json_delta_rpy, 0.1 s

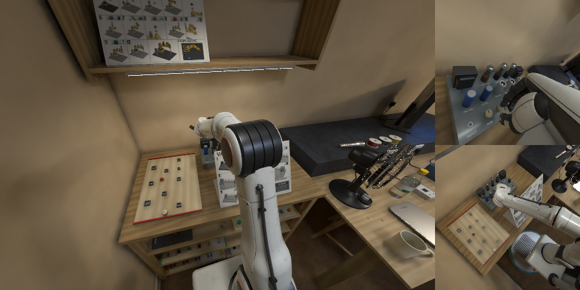R 710 -67 948, 5 0 -100, 57 -82 3, 14, tips 21 49 176, 34 84 178, 9 84 178, -15 61 80, -31 59 72. Base. Camera 26 133 1545, 77 -21 -61, -27 -96 0

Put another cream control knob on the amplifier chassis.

{"arm": {"position": {"x": 0.7, "y": -19.2, "z": -0.7}, "grip": 0.00}}
